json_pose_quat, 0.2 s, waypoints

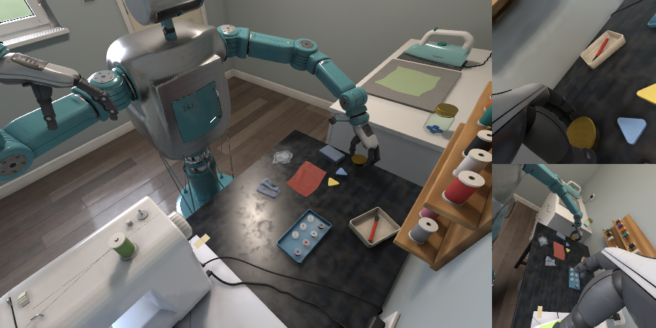R 310 -360 452, 0 0 -100, 50 87 0, 96, tips 15 -12 123, 21 106 124, 4 106 125. L 681 304 59, 0 0 -100, -97 26 0, 46, tips 15 -13 124, 21 -75 125, 4 -74 125. Camera 841 -398 693, -53 46 -71, 72 69 -9
{"right": {"position": [0.310, -0.360, 0.452], "rotation": [0.002, -0.259, -0.966, 0.001], "gripper": 0.096, "thumb": [0.015, -0.012, 0.123], "index": [0.021, 0.106, 0.124], "middle": [0.004, 0.106, 0.125]}, "left": {"position": [0.681, 0.304, 0.059], "rotation": [0.002, -0.609, 0.793, -0.001], "gripper": 0.046, "thumb": [0.015, -0.013, 0.124], "index": [0.021, -0.075, 0.125], "middle": [0.004, -0.074, 0.125]}}

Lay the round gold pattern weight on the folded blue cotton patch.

{"left": {"position": [0.660, 0.272, 0.081], "rotation": [0.000, -0.609, 0.793, 0.000], "gripper": 0.031, "thumb": [0.017, -0.041, 0.119], "index": [0.020, -0.057, 0.121], "middle": [0.005, -0.064, 0.122]}}
